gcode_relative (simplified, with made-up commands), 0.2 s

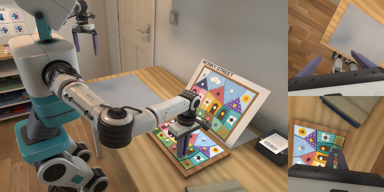R 376 -527 821, 0 0 -100, -100 4 0, 13. L 332 280 1045, 0 0 -100, 50 -87 0, 128. Base. Camera -94 -908 1451, 50 69 -52, 81 -59 0

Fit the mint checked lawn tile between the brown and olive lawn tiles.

T1 G91 G1 X-0.6 Y-0.8 Z-1.6 A0.0 B0.0 C0.0 S0.0
